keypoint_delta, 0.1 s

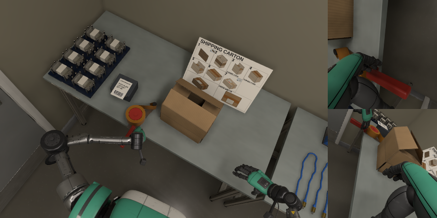R 442 1101 162, -12 98 13, -66 -18 73, 96, tips 15 -12 123, 21 105 125, 4 106 125, -13 106 122, -28 105 102. L -76 1228 384, -63 77 15, -71 -49 -50, 96, tips 15 12 123, 21 -106 124, 4 -106 125, -13 -107 121, -28 -101 104. Base. Camera 2122, 7 91 42, 100 -8 0

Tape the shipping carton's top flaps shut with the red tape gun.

R500500500497499503503501497t500500501i500502500m500499501r500501500l500500500 L504511496488479521490500493t500500500i500500500m500500500l500497498 B500500500
